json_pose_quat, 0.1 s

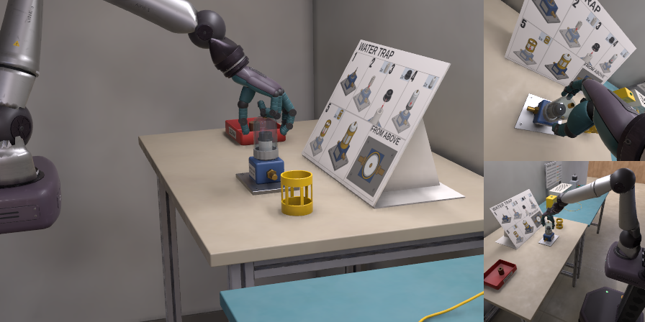R 581 2 120, -2 -1 -100, 97 -22 -2, 62, tips 15 8 124, 24 86 126, 6 85 126, -10 40 66, -21 39 60. Base. Camera 137 -1566 494, 23 94 -26, 97 -25 -3
{"arm": {"position": [0.581, 0.002, 0.120], "rotation": [0.003, -0.782, -0.623, 0.008], "gripper": 0.062, "thumb": [0.015, 0.008, 0.124], "index": [0.024, 0.086, 0.126], "middle": [0.006, 0.085, 0.126], "ring": [-0.010, 0.040, 0.066], "little": [-0.021, 0.039, 0.060]}, "base": [0.000, 0.000, 0.000]}

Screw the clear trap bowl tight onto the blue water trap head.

{"arm": {"position": [0.581, 0.002, 0.123], "rotation": [0.004, -0.652, -0.758, 0.001], "middle": [0.006, 0.086, 0.125], "ring": [-0.010, 0.041, 0.066]}}
